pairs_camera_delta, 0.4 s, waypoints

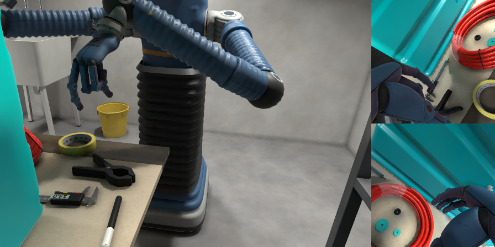R -518 -117 642, -4 91 41, -14 40 -91, 116, tips 15 -27 139, 23 111 142, 6 111 142, -11 111 137. L -218 -61 666, -4 91 41, 42 -36 83, 58, tips 15 9 141, 15 -92 142, 6 -34 80, -8 -32 70. Camera 379, 4 -91 -41

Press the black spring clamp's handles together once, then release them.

done
